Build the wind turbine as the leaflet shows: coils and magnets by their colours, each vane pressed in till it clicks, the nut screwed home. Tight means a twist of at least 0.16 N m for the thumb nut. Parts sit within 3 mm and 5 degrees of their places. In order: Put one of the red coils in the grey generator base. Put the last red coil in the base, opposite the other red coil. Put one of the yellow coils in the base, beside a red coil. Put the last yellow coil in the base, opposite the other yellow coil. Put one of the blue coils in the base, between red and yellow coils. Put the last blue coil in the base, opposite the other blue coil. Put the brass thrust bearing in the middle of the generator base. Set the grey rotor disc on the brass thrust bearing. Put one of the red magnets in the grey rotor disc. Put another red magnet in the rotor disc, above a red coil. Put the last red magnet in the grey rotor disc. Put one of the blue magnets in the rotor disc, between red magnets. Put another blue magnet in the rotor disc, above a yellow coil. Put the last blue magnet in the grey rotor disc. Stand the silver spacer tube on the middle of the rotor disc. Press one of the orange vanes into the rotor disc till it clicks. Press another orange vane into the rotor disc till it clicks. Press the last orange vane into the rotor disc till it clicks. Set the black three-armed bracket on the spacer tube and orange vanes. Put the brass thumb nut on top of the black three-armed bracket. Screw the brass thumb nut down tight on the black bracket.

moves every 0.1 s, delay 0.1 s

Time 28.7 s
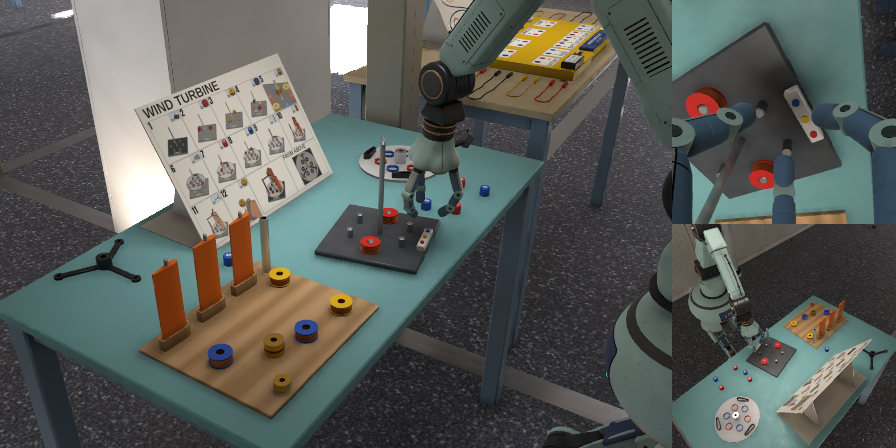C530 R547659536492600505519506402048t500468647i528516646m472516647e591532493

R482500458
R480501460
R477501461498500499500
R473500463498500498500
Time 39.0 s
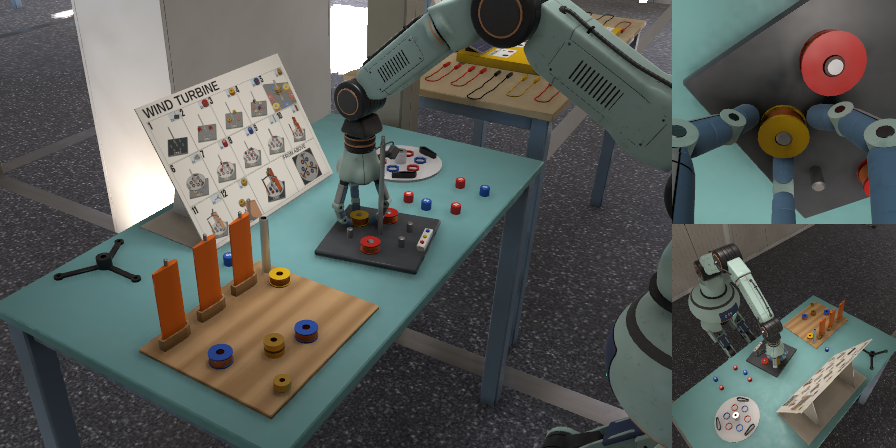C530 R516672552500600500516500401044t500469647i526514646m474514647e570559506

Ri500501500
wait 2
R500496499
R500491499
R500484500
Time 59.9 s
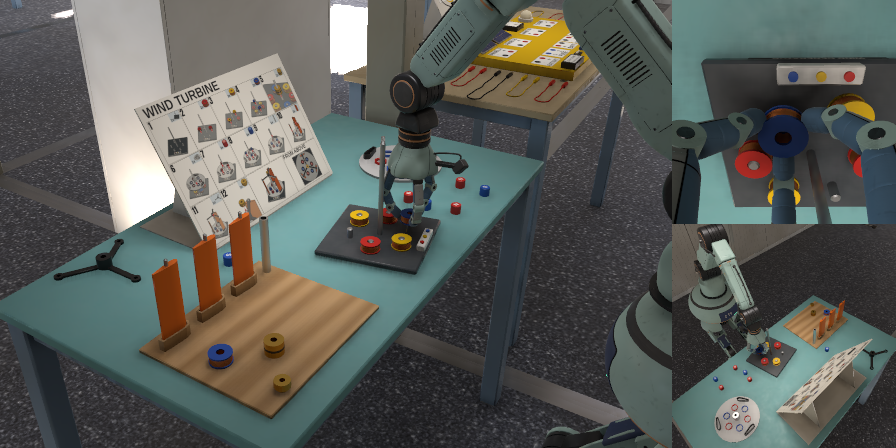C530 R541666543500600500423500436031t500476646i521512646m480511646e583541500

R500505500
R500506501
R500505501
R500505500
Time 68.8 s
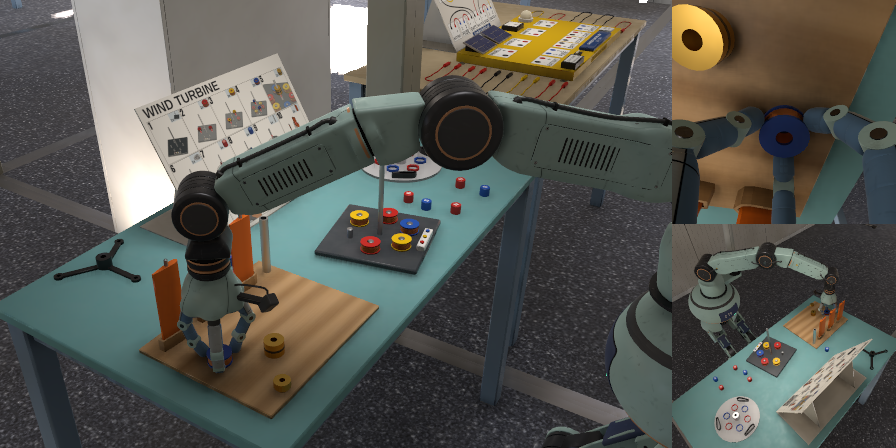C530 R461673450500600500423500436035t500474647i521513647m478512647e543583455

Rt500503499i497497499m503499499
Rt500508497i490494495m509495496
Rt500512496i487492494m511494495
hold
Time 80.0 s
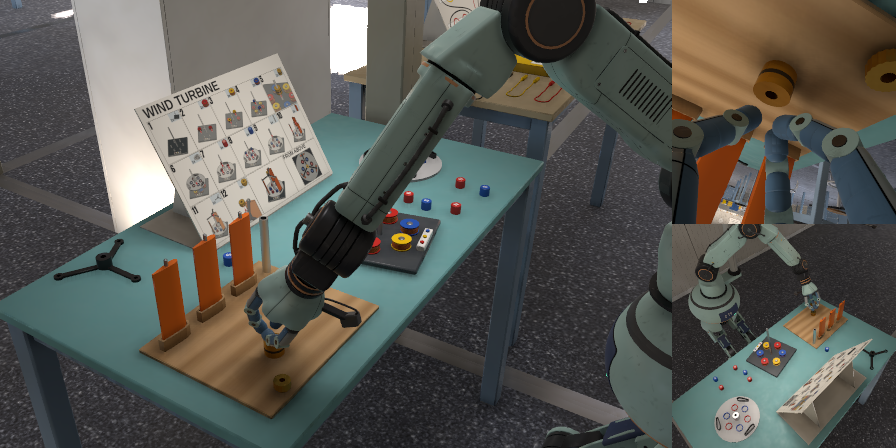C530 R478664451456584533439500420012t500471648i505496645m495496645e561547448

Rt500492500m499507501
Rt500491500i501507501m499507501
Rt500490500i502504500m498504500
Rt500491499
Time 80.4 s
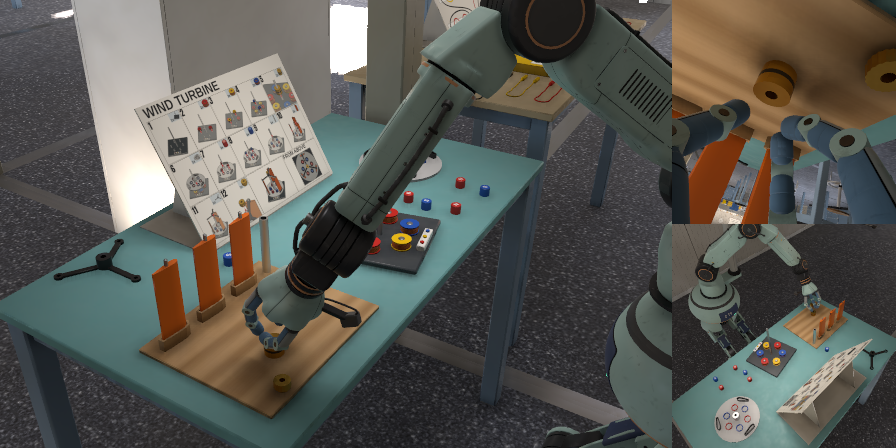C530 R478664451456584533439500420020t500461647i507503647m493503647e561547448

Rt500492499i501501500m499501500
hold
hold
hold
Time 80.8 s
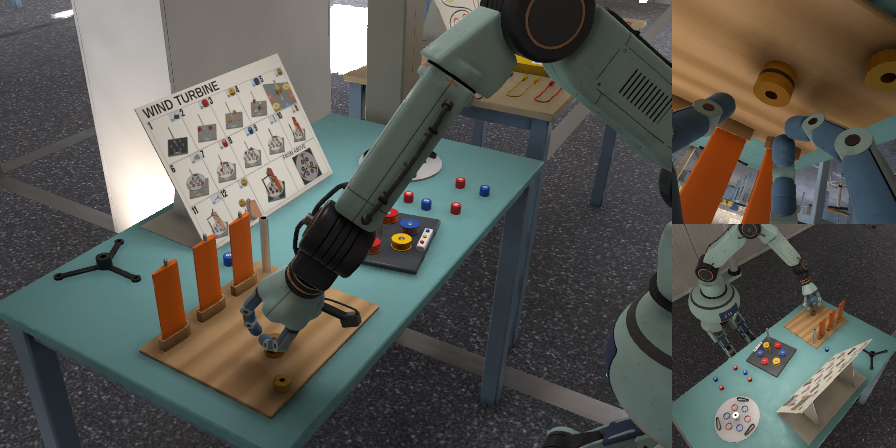C530 R478664451456584533439500420030t500450646i509505646m492505646e561547448

hold
R501501500500498500500
R501502500500495500500
R502503500500491500500
R503503500500488500500
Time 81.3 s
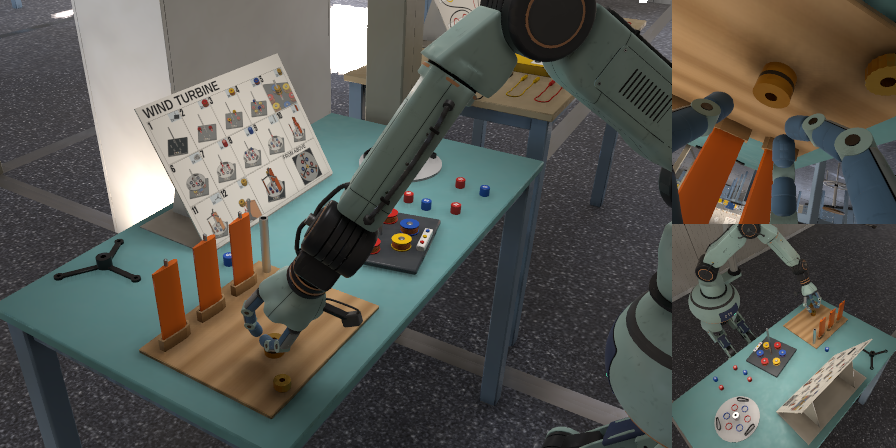C530 R478664451455584531442500418031t500450646i509505646m492505646e562547449

R503504499500487500500
R503504499500486500500
R503504500500486500500
R503504500500487500500
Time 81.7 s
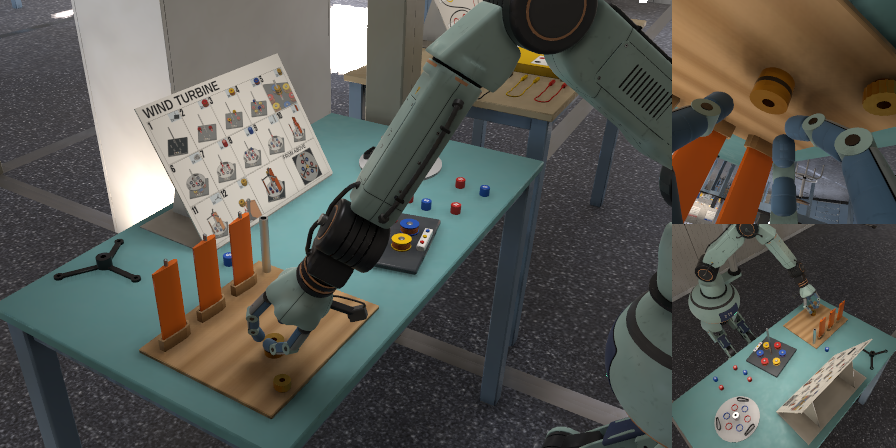C530 R479666450450584522459500409031t500450646i509505646m492505646e563546451

R502503500500490500500
R502502500500494499500
hold
R500500500500499500500
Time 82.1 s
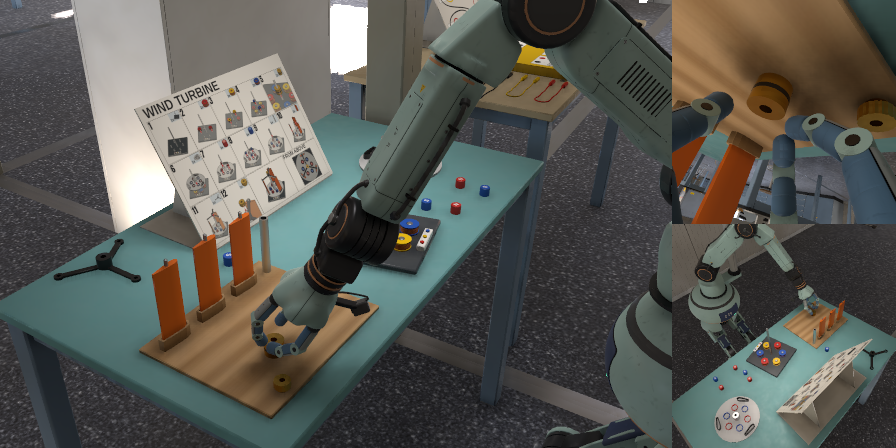C530 R480667450448584515473500404031t500450646i509505646m492505646e563545454

hold
hold
hold
R500503499
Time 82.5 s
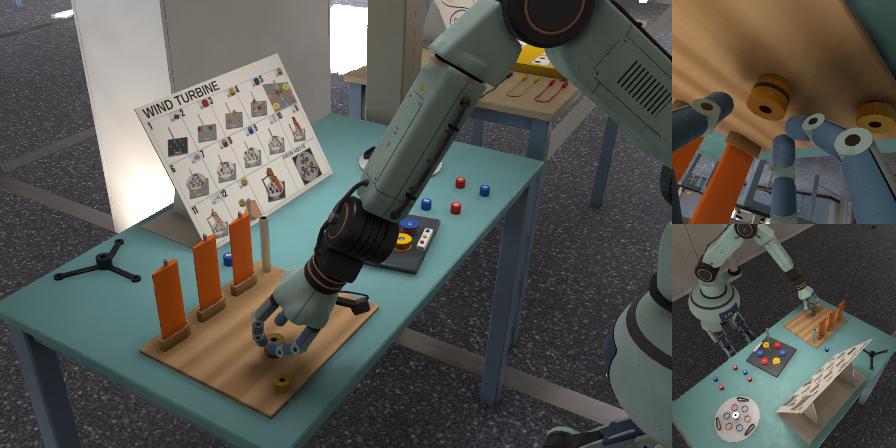C530 R480667450448584514474500403031t500450646i509505646m492505646e563545454

R500505499
R499506500
R499505500
R500505500
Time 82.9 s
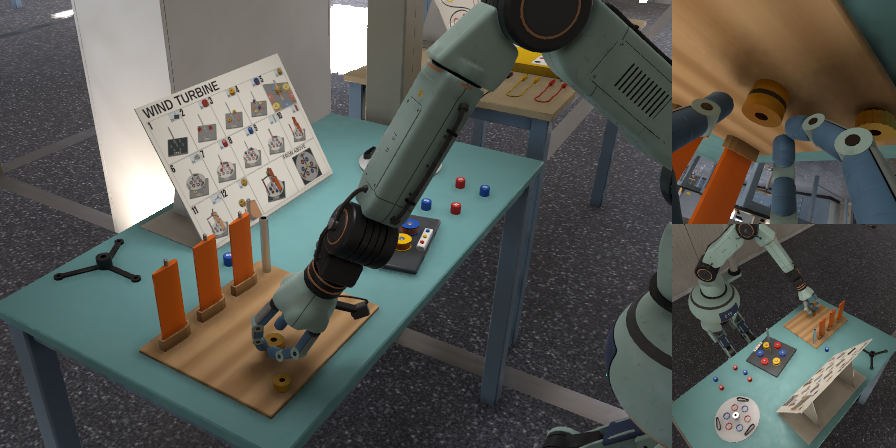C530 R480669450448584514474500403031t500450646i509505646m492505646e562546454

R500506499
R500506500
R500505500
R500503500
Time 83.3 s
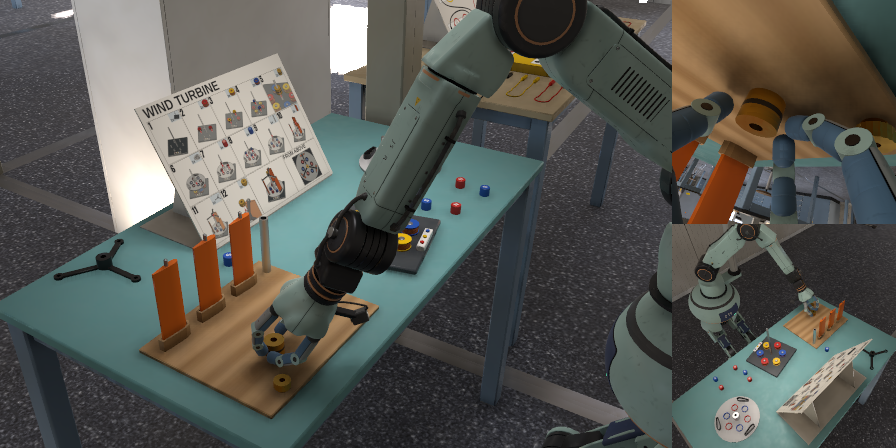C530 R480672450448584514474500403031t500450646i509505646m492505646e561547453

hold
hold
Rt500511500i498499500m501499500
Rt500509502
Rt500509502
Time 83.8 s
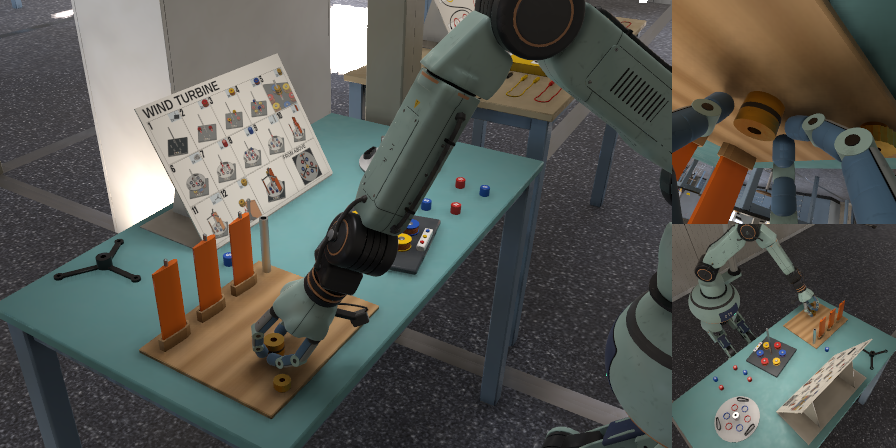C530 R480672449448584514474500403029t500452646i508504647m492505646e561548453

Rt500508502i499500500m501500500
Rt500509501
Rt500511500
Ri499498499m502499499
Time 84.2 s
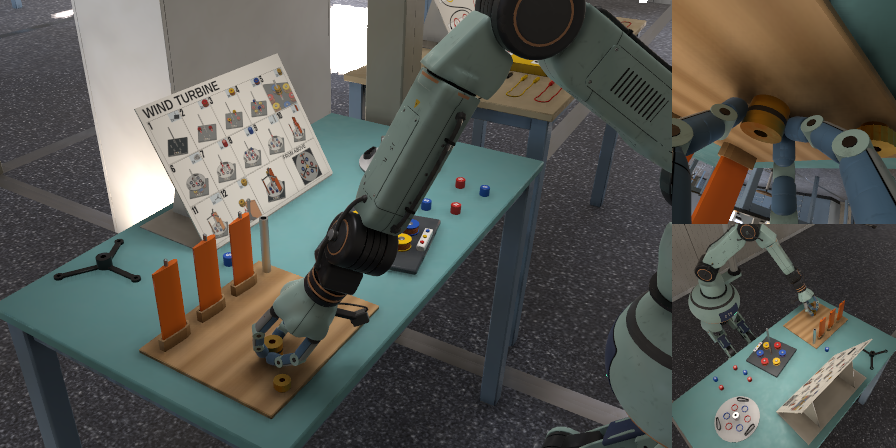C530 R480672450448584514474500403022t500462649i507505647m492505647e561548453

Ri499496498m502497499
Ri498494498m502496499
Ri498491497m500498500
Ri497489496
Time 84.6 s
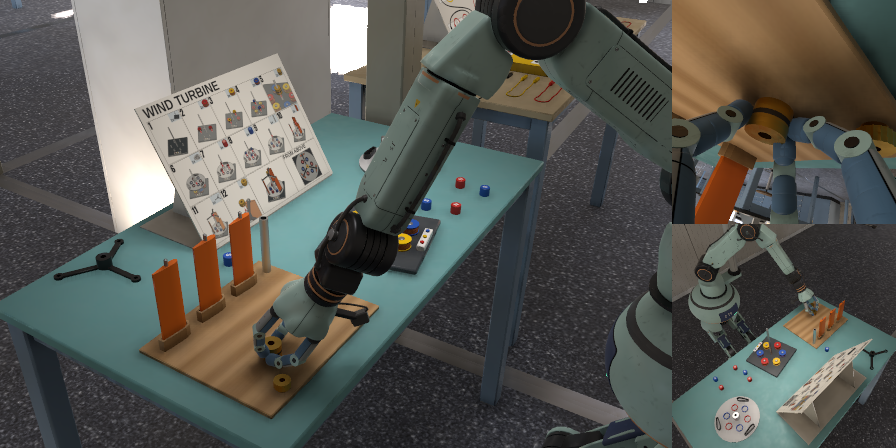C530 R480672449448584514474500403019t500465650i507506647m494503646e561548453

hold
Rt500514497i499497499m499501500
Rt500513499i499495499m498502501
Ri498493498m497503501
Ri498489497m497500501
Ri496488496m497498501
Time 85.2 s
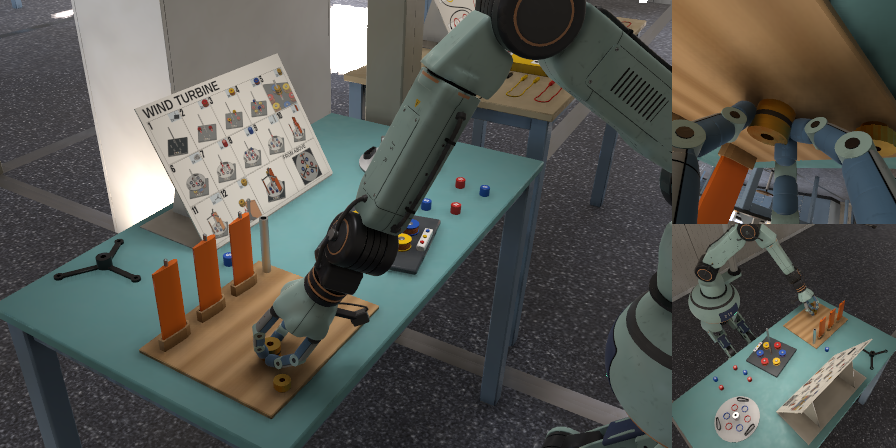C530 R480672450447584514474500403019t500468651i507509648m493506647e561548453

Ri495487495m497497500
Ri494487495m497495500
hold
hold
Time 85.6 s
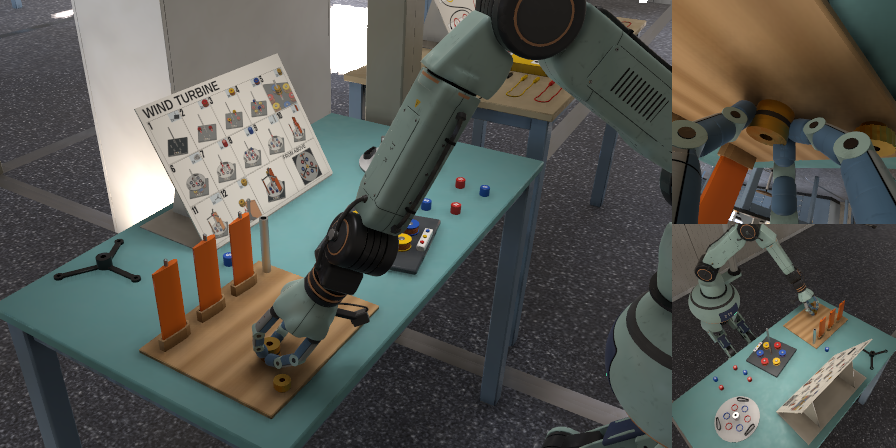C530 R480672449448584514474500403019t500467651i506508647m492505647e561548453

hold
R499497500
R499491501i503494499m505499498
R500483501i505493499m508499497
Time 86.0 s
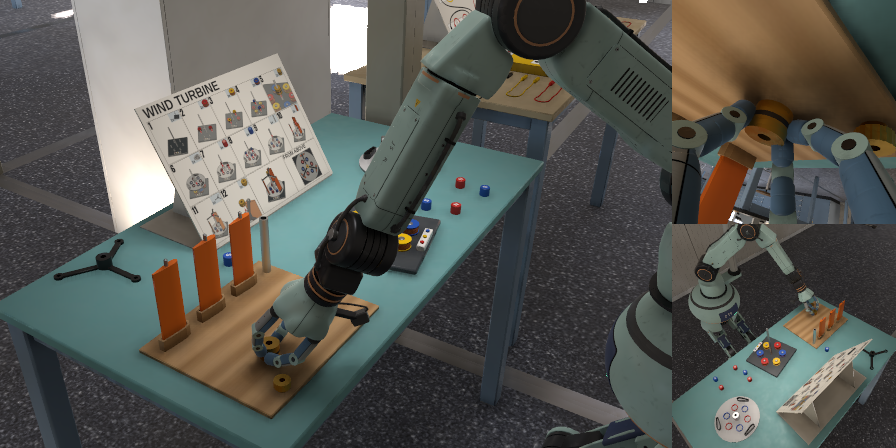C530 R480672449448584514474500403020t500467651i505507647m490504648e561548453

R502475501i505493499m510498496
R505468508500502500500i501491497m509496495
R509466517500503500500i496489495m504492496
R514469525500504500500i493489495m500490498
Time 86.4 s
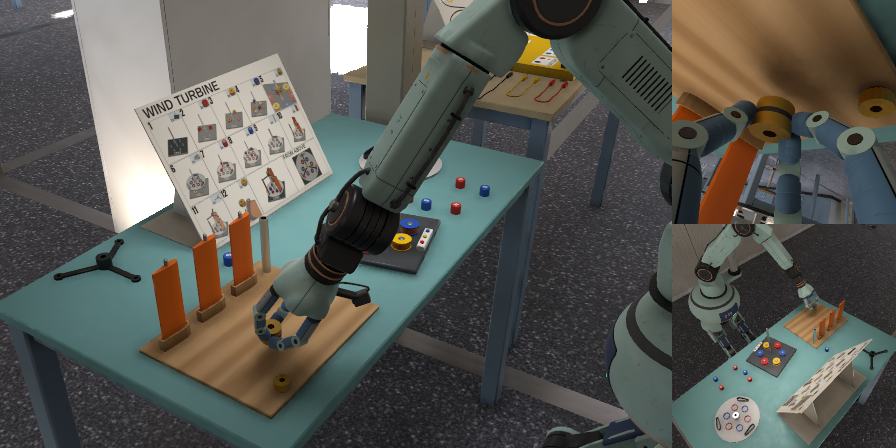C530 R481662451448584515473500404020t500468651i513506648m498507646e567541455

R517472531500506500500
R518474533500506500500
R518474534500506500500
R518474534500506500500
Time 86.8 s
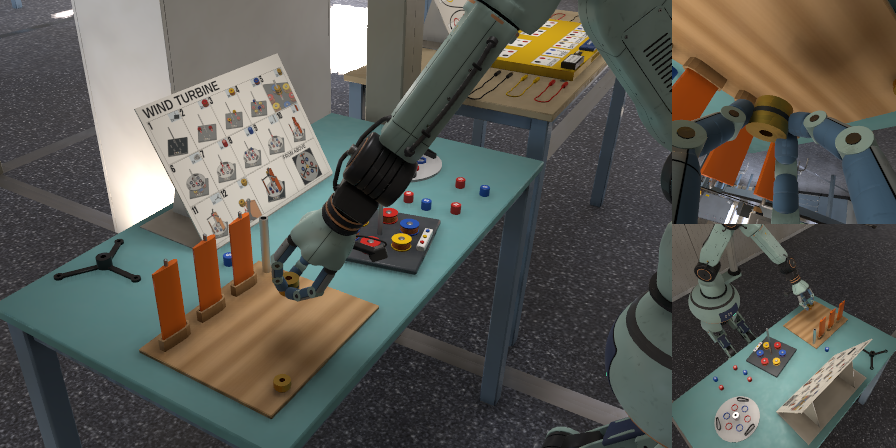C530 R488649464448584518466500406019t500466651i511504648m496505646e577532460

R517475533500506499500
R518475533501506499500
R518474533501507500500
R518473533500507500500
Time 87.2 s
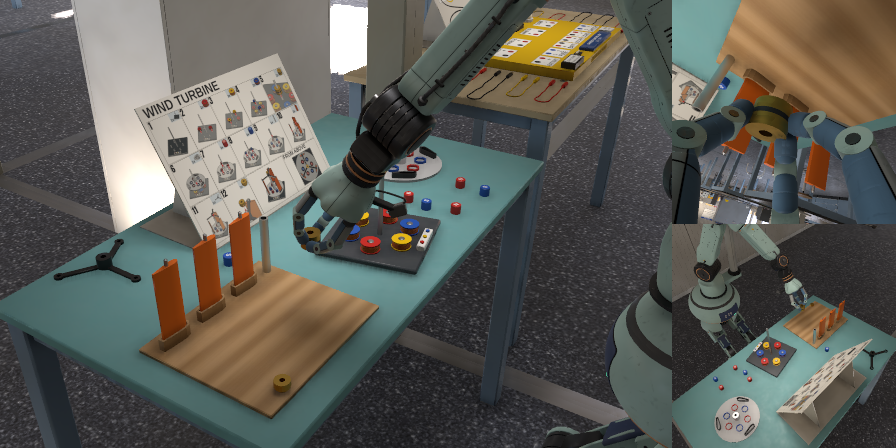C530 R495638479450584523458500409019t500466651i511504648m495504646e589524465

R518473533500506499500
R518474533500506499500
R518474533501506500500
R518474533501506500500
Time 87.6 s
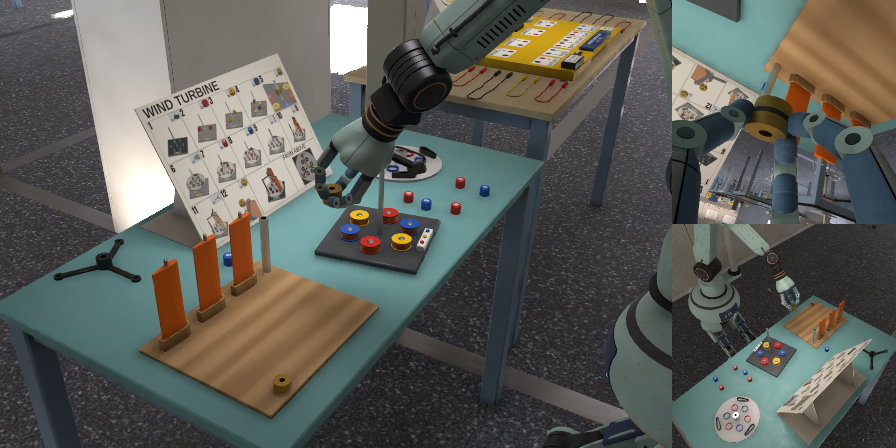C530 R504626493453584527449499414019t500466651i511504648m495504646e601519467

R518475534500506500500
R518479535500506500500
R519483537501505499500
R520488539501503499500
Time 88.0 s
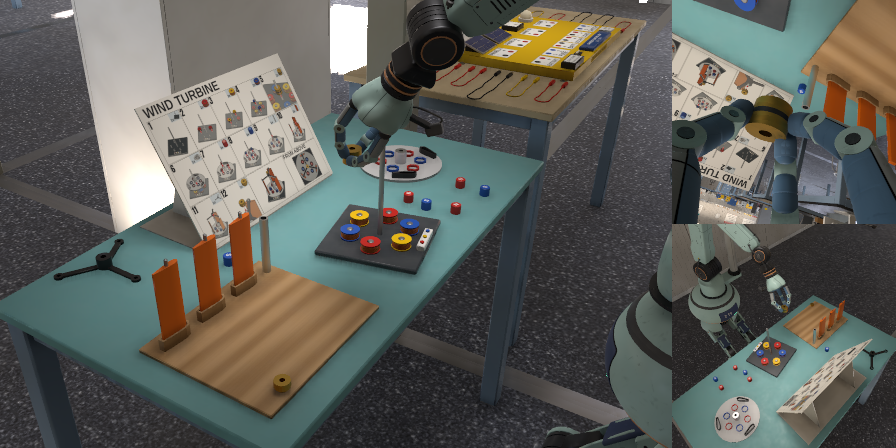C530 R512616508455584531442499419019t500466651i511504648m495504646e610516467

R520493540
R519497540
R519501539
R516506532
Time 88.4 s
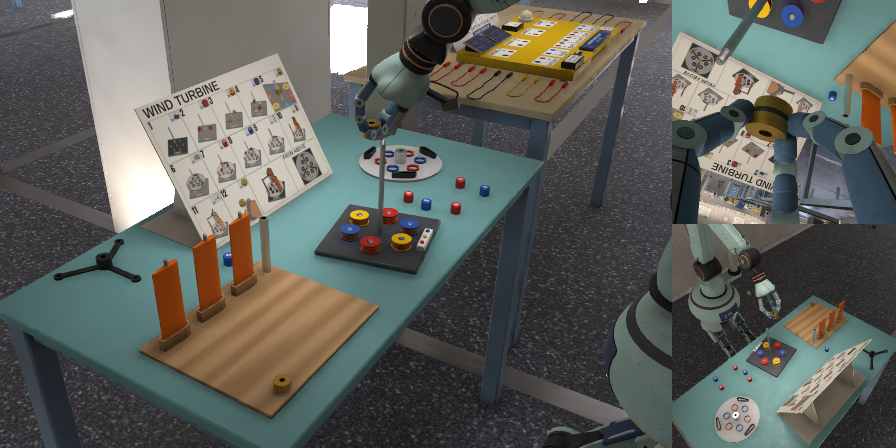C530 R520612526456584532440499420019t500466651i511504648m495504647e613516468

R512509524
R508510514
R505508507
hold
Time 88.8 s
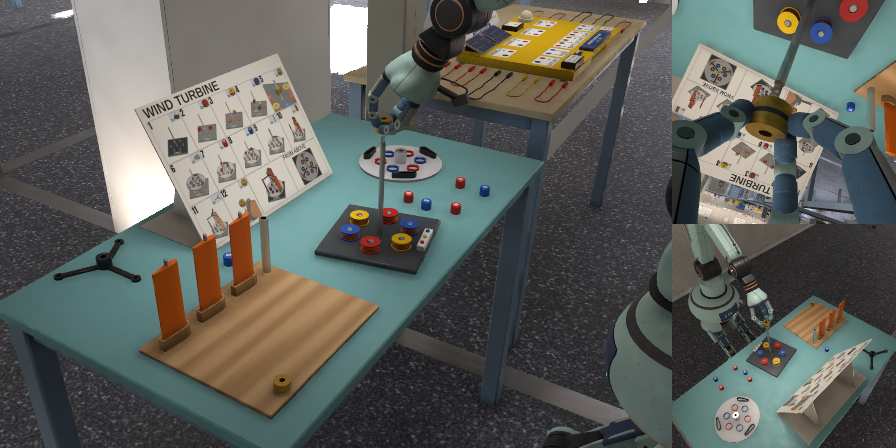C530 R525616536456584532440500420019t500466651i511504648m495504647e611517471

R500501500500501500500
hold
hold
hold
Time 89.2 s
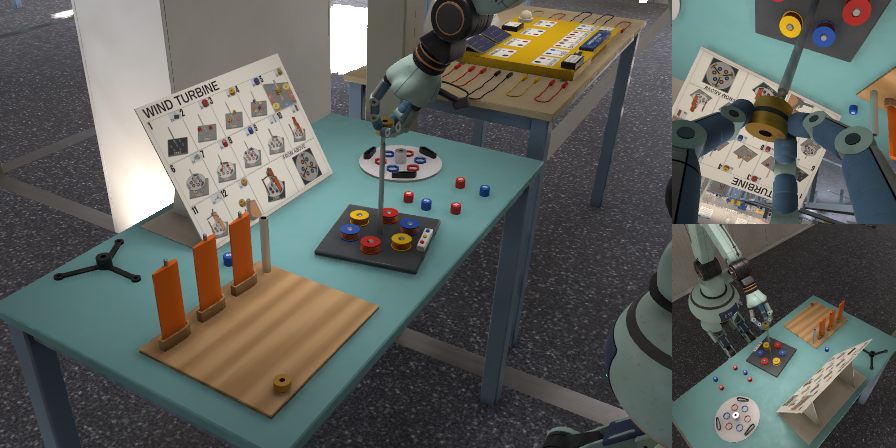C530 R526617537457584533439500421019t500466651i511504648m495504647e610517471

hold
R499500500499500501500
R498502500498500502500
R499504500
R500505500499500501500
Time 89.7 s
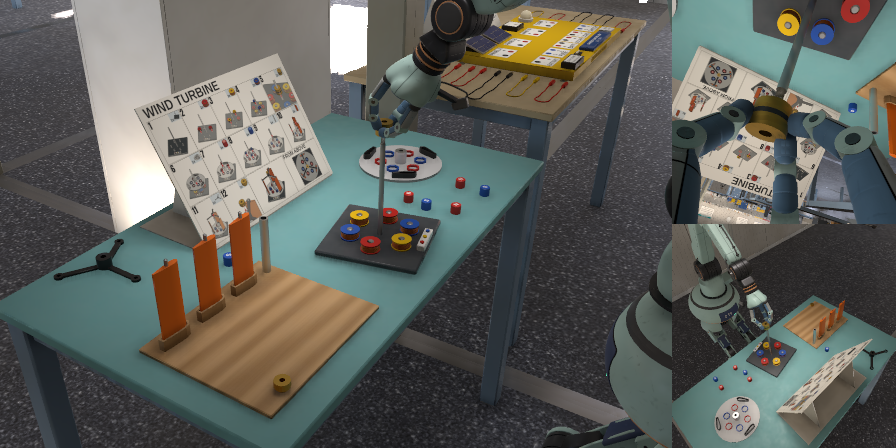C530 R525617537455584532439498421019t500466651i511504648m495504647e610517472

R500505500
R500505500
R500505500
R500505500
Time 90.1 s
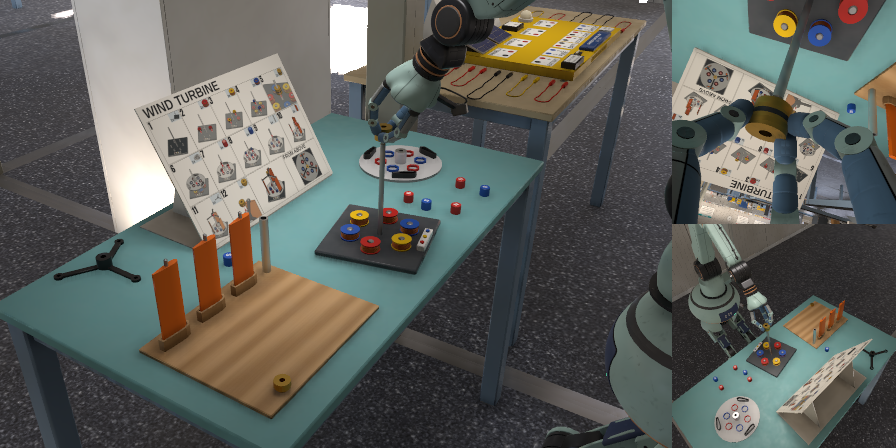C530 R525620537455584531439496421019t500466651i511504648m495504647e609517473

R500505500
R500504500
R500505500
R500506500
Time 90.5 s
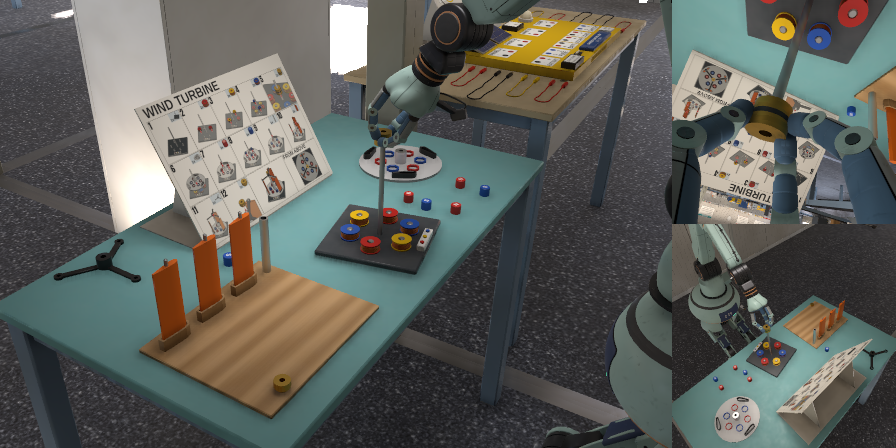C530 R525622537455584531439496421019t500466651i511504648m495504647e608518474

R500506500
R500505500
R500505500
R500504500
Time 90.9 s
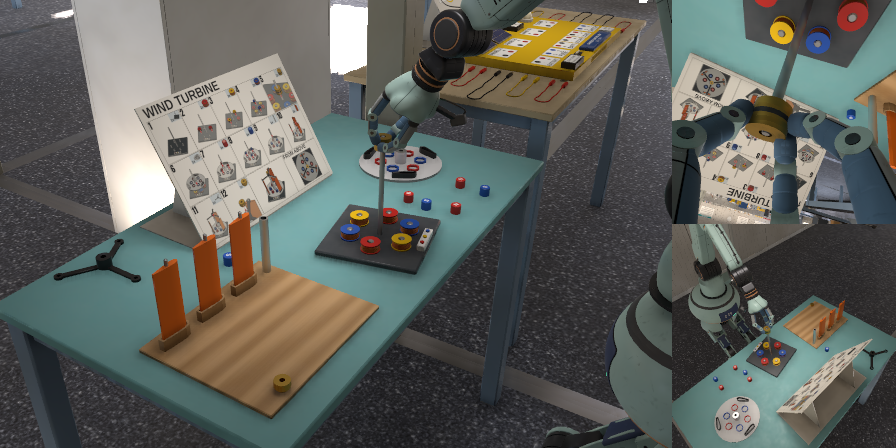C530 R525624537455584531439496421019t500466651i511504648m495504647e607518475

R500504500
R500505500
R500506500
R500505500
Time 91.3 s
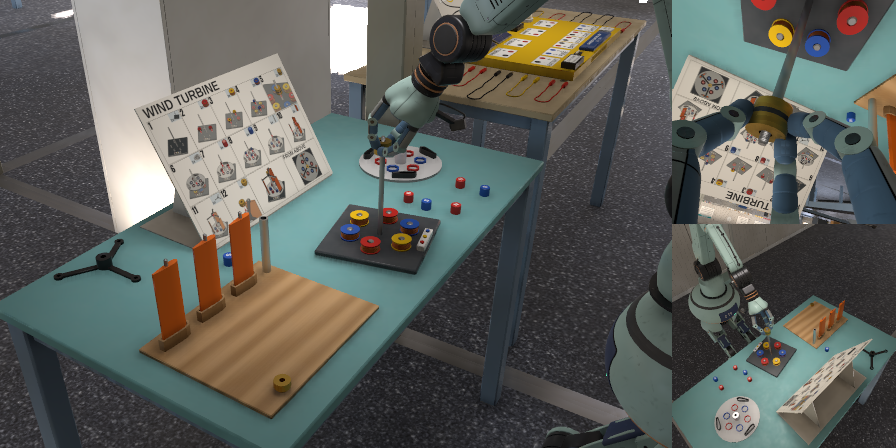C530 R525627537455584531439496421019t500466651i511504648m495504647e606519475

R500505500
R500504500
R500503500
R500502500
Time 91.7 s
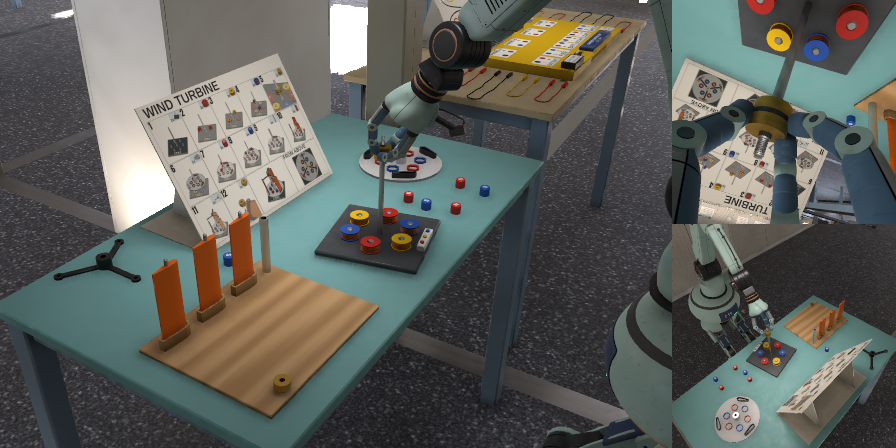C530 R525629537455584531439496421019t500466651i511504648m495504647e605520476

hold
hold
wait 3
R500501500
R500503500
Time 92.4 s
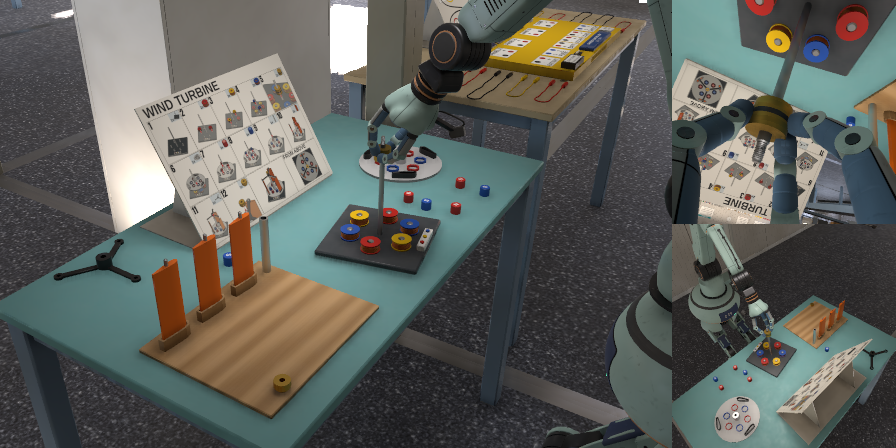C530 R525630537455584531439496421019t500466651i511504648m495504647e604520477

R500505500
R500505500
R500505500
R500506500
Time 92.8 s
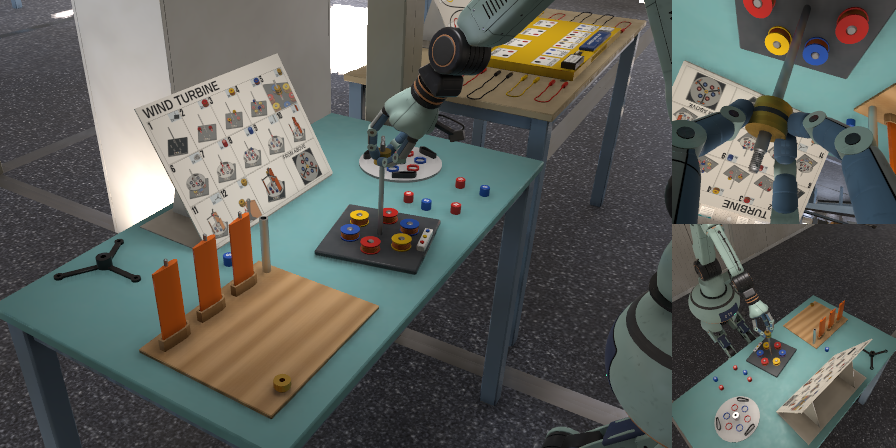C530 R525632537455584531439496421019t500466651i511504648m495504647e603520477

R500506500
R500505500
R500505500
R500505500
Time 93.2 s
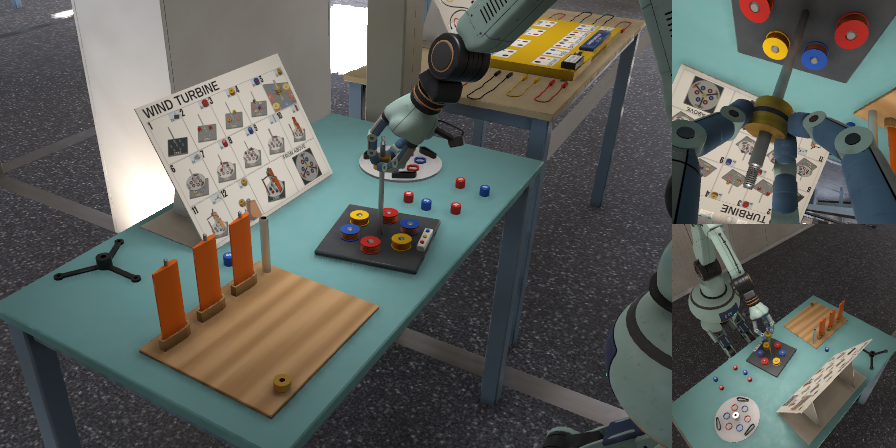C530 R525634537455584531439496421019t500466651i511504648m495504647e602521478

R500505500
R500505500
R500506500
R500506500
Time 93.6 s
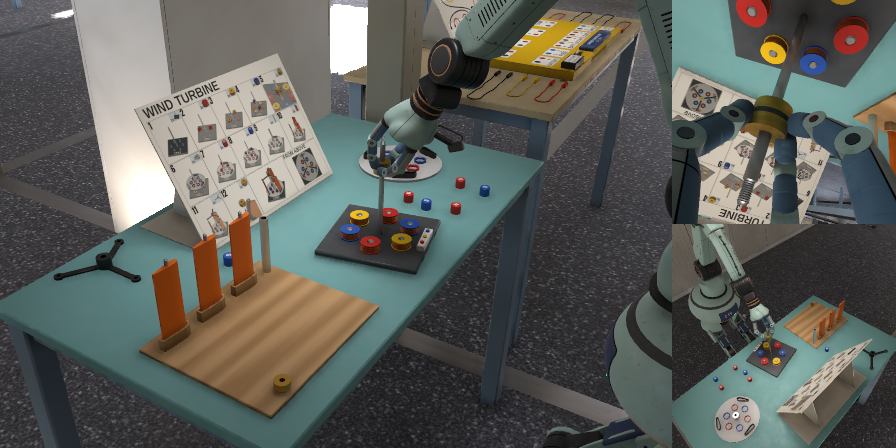C530 R525637537455584531439496421019t500466651i511504648m495504647e601522479

R500505500
R500505500
R500506500
R499506499
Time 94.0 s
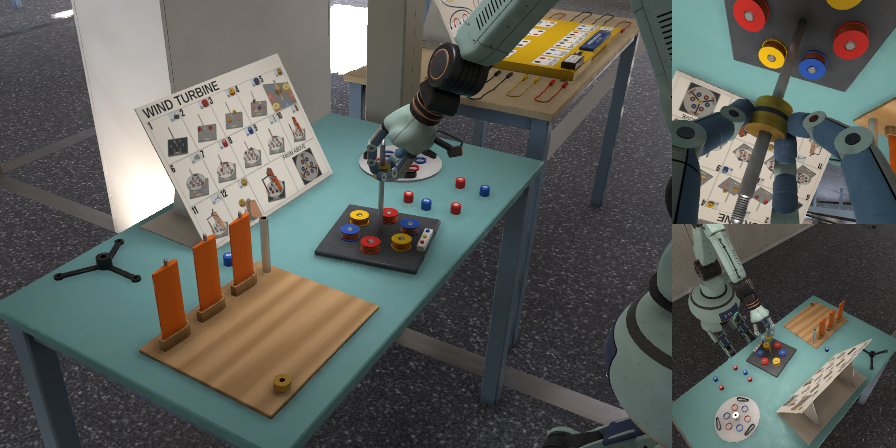C530 R525639537455584531439497421019t500466651i511504648m495504647e599523480

R499506499500499500500m497500500
R500505500m495500500
R500505500m494500500
R500506500m493499500
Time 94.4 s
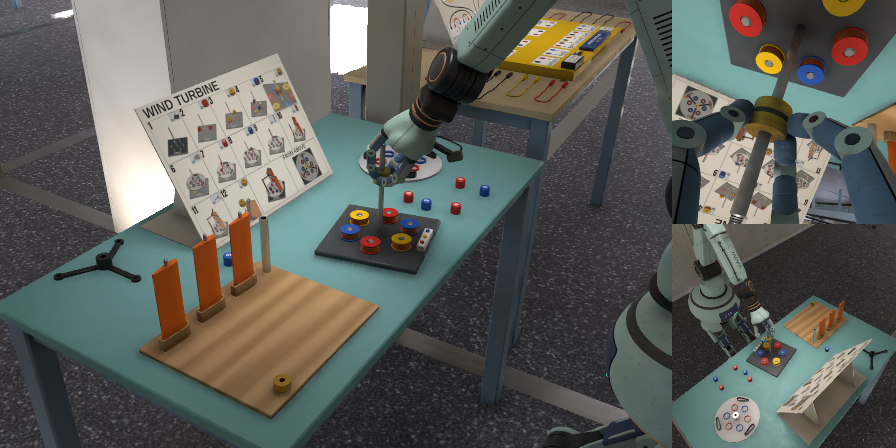C530 R525641537455584531440497420020t500466651i511504647m494505646e598523481

R499506500i496491496m493498501
R499506500m497497502
R500505500500500500500
R500505500
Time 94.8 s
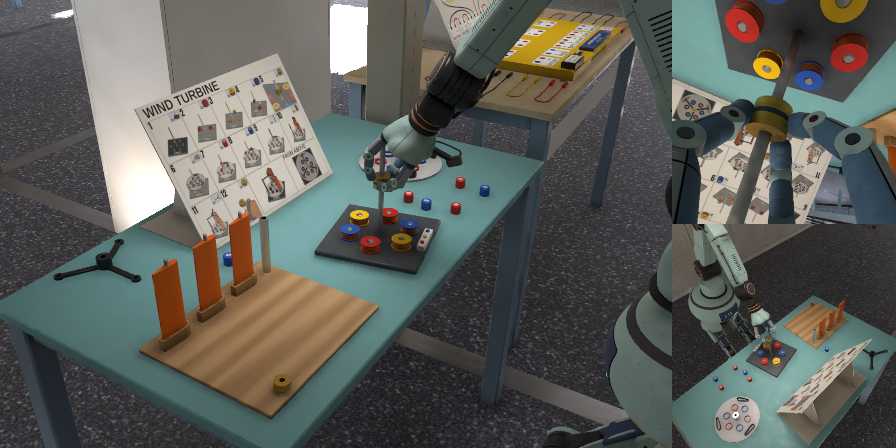C530 R525644537456584530440497420024t500466651i511504648m486504648e596524482

R499504500
R499503500
hold
hold
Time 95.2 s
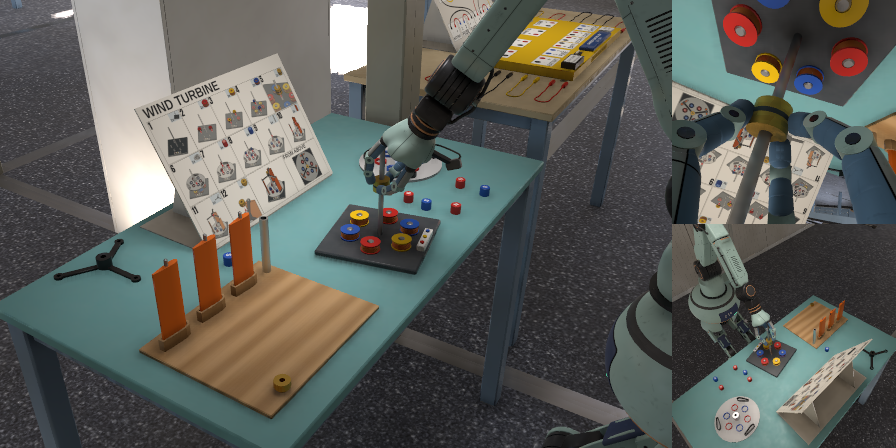C530 R525646537456585530439497421024t500466651i511504648m486504649e595525483

hold
R500500500500501501500
R500501500500502501500
R499501500500503500500
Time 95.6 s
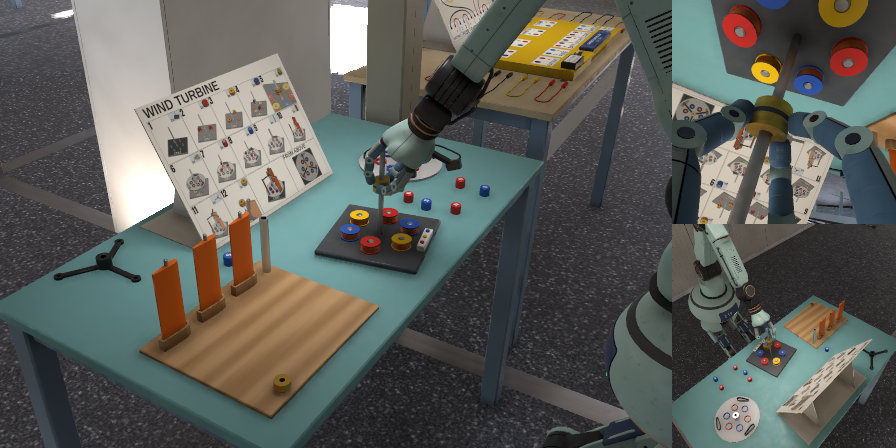C530 R525646537456584531438496421024t500466651i511504648m486504649e595525483

R499502500500504500500
R499503499500506500500
R499504499500507500500
R499504500500508500500
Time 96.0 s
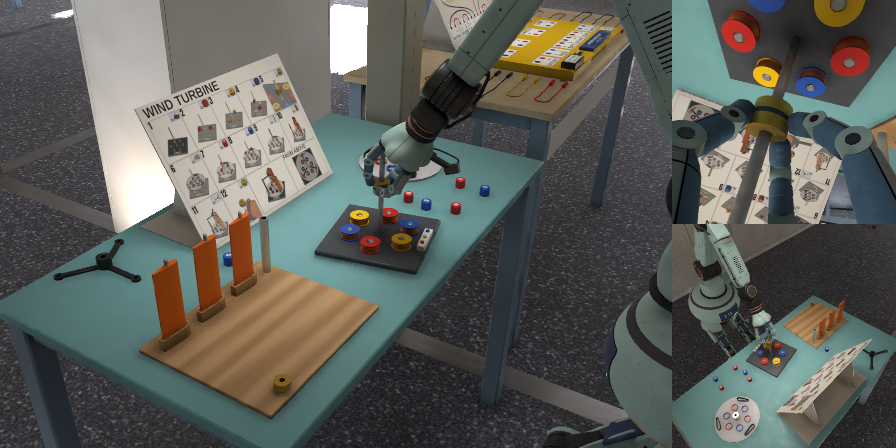C530 R525647537459584534433497426024t500466651i511504648m486504649e594526483

R498504500500508500500
R499505500500507500500
R499505500500507500500
R499506500501507500500
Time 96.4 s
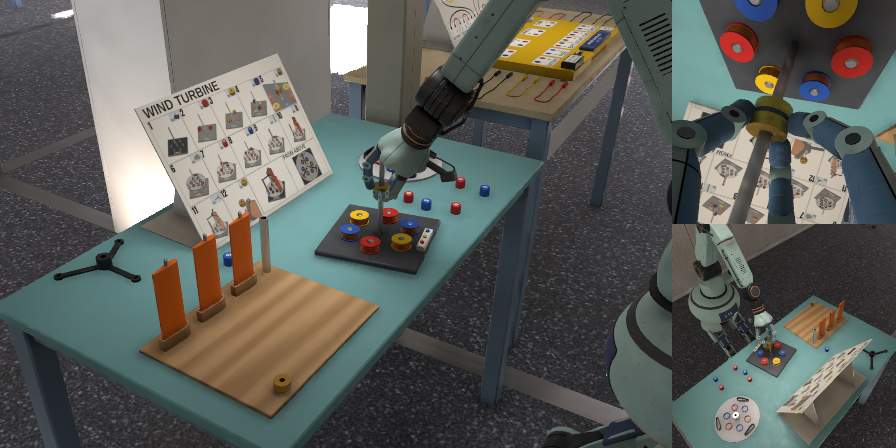C530 R525649537463585538425496434024t500466651i511504648m486504649e592527483

R499506499501507500500
R499505499500507500500
R499505500500507500500
R499505500500507500500
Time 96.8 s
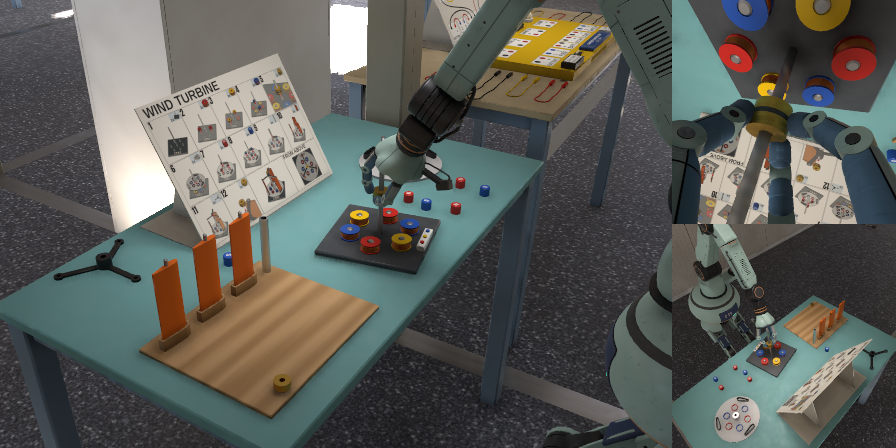C530 R524652537467584542418497443025t500466651i511504648m486504649e589529483

R498505500500507500500
R499505500500507500500
R499505500500507500500
R499506500500507500500
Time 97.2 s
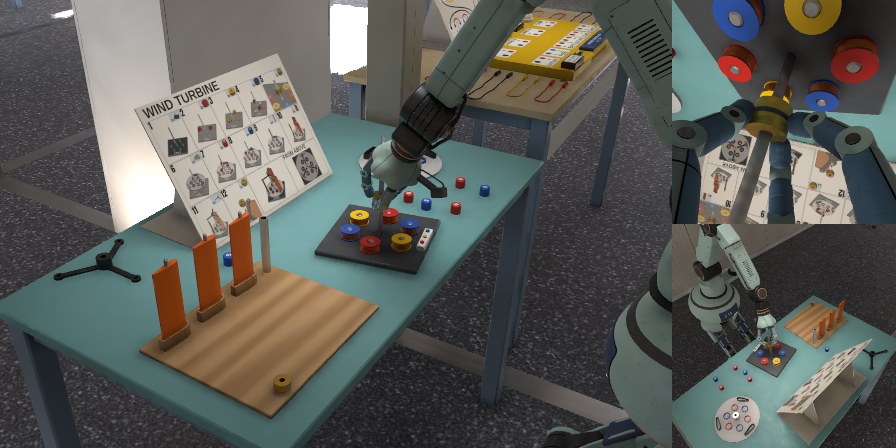C530 R524654538472584546412497452025t500466651i511504648m486504649e586530484

R499506500500507500500
R498505500500507500500
R498505500500507500500
R498505500500507500500
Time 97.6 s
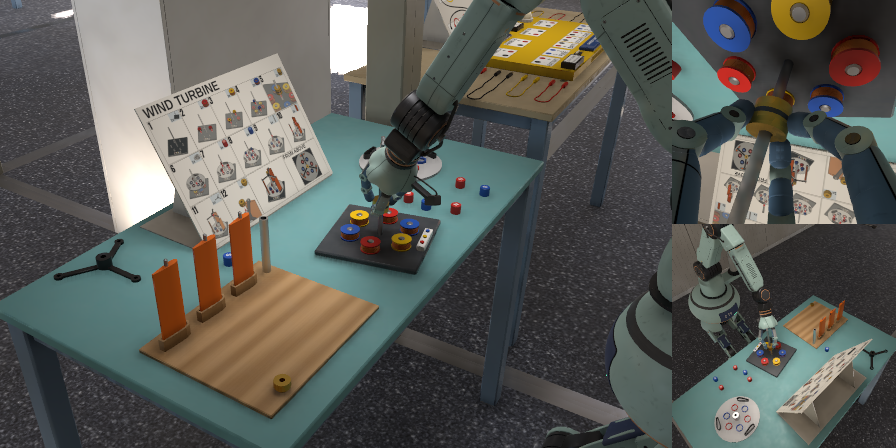C530 R524657538477584548408497462025t500466651i511504648m486504649e583533484

R499505500500508500500
R499505500500507500500
R498506500500507500500
R498505501500508500500
